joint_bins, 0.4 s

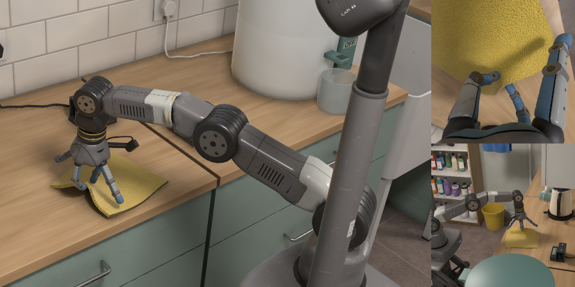R joints -27 63 34 -3 78 -75, 522 238 40, 11 -1 -99, -21 98 -3, 17, tips 0 -15 123, 93 0 111, 0 15 123, -92 0 112. Torso joints 190. Camera -547 958 986, 59 -61 -54, -67 -74 10

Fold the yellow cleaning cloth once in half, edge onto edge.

135 120 136 138 126 120 8 128 130 127 128 128 128 128 125 127 128 128 128 128
